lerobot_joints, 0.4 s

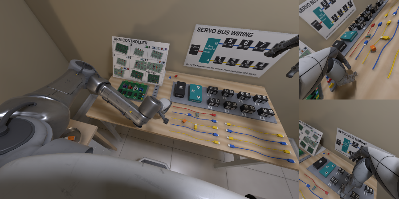R joints 56 94 -43 97 -71 59 -166, 584 -367 389, -5 29 -95, 99 17 0, 104, tips 9 -10 133, 25 112 135, 6 113 135, -11 113 131. L joints 61 40 -101 130 9 -74 95, 461 10 43, 3 -1 -100, -90 44 -3, 11, tips 15 -31 134, 17 -70 135, 6 -47 80, -11 -44 71. Torso joints 754. Base. Head 14 54. Camera 125 16 642, 56 15 -82, 25 -97 0
{"right_j1.pos": 55.6, "right_j2.pos": 93.8, "right_j3.pos": -43.4, "right_j4.pos": 97.1, "right_j5.pos": -70.8, "right_j6.pos": 58.7, "right_j7.pos": -166.1, "right_grip.pos": 100, "right_thumb_x.pos": 8.8, "right_thumb_y.pos": -9.9, "right_thumb_z.pos": 133.1, "right_index_x.pos": 24.9, "right_index_y.pos": 112.3, "right_index_z.pos": 134.9, "right_middle_x.pos": 6.5, "right_middle_y.pos": 112.7, "right_middle_z.pos": 135.3, "right_ring_x.pos": -11.4, "right_ring_y.pos": 113.1, "right_ring_z.pos": 131.3, "left_j1.pos": 60.8, "left_j2.pos": 40.2, "left_j3.pos": -101.4, "left_j4.pos": 129.7, "left_j5.pos": 8.7, "left_j6.pos": -74.0, "left_j7.pos": 95.1, "left_grip.pos": 10, "left_thumb_x.pos": 15.4, "left_thumb_y.pos": -31.3, "left_thumb_z.pos": 134.1, "left_index_x.pos": 16.6, "left_index_y.pos": -69.7, "left_index_z.pos": 135.2, "left_middle_x.pos": 6.3, "left_middle_y.pos": -46.7, "left_middle_z.pos": 80.0, "left_ring_x.pos": -10.5, "left_ring_y.pos": -43.6, "left_ring_z.pos": 71.3, "t1.pos": 753.7, "forward.pos": 0.0, "left.pos": 0.0, "turn_left.pos": 0.0, "pan.pos": 14.3, "tilt.pos": 54.4}

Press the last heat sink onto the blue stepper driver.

{"right_j1.pos": 55.6, "right_j2.pos": 93.8, "right_j3.pos": -43.4, "right_j4.pos": 97.1, "right_j5.pos": -70.8, "right_j6.pos": 58.7, "right_j7.pos": -166.1, "right_grip.pos": 100, "right_thumb_x.pos": 8.8, "right_thumb_y.pos": -9.9, "right_thumb_z.pos": 133.1, "right_index_x.pos": 24.9, "right_index_y.pos": 112.2, "right_index_z.pos": 134.9, "right_middle_x.pos": 6.5, "right_middle_y.pos": 112.7, "right_middle_z.pos": 135.4, "right_ring_x.pos": -11.4, "right_ring_y.pos": 113.0, "right_ring_z.pos": 131.4, "left_j1.pos": 57.9, "left_j2.pos": 38.7, "left_j3.pos": -102.1, "left_j4.pos": 125.9, "left_j5.pos": 5.6, "left_j6.pos": -72.2, "left_j7.pos": 94.9, "left_grip.pos": 8, "left_thumb_x.pos": 16.4, "left_thumb_y.pos": -34.3, "left_thumb_z.pos": 134.1, "left_index_x.pos": 16.6, "left_index_y.pos": -67.7, "left_index_z.pos": 135.2, "left_middle_x.pos": 6.2, "left_middle_y.pos": -46.6, "left_middle_z.pos": 79.9, "left_ring_x.pos": -10.5, "left_ring_y.pos": -43.5, "left_ring_z.pos": 70.8, "t1.pos": 753.8, "forward.pos": 0.0, "left.pos": 0.1, "turn_left.pos": 0.0, "pan.pos": 14.4, "tilt.pos": 54.4}
